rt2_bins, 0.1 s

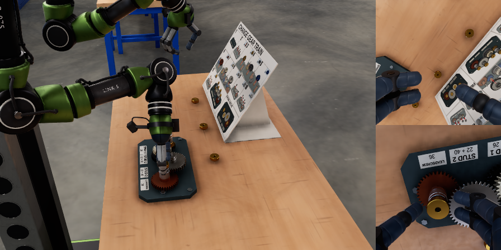R 331 -161 83, 0 0 -100, 6 100 0, 39, tips 0 -28 145, 12 27 146, -12 27 146. L 419 202 251, 0 0 -100, 85 52 0, 38, tips 0 28 130, 12 -27 130, -12 -27 131. Base. Camera 327 -951 698, 8 84 -53, 99 -10 -2

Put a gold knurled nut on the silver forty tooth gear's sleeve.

0 128 128 131 128 128 134 169 128 127 128 128 129 128 128 128 128 128 128 128 128 128 128 180 128 128 128 128 128 128 128 128 128 128 128 128
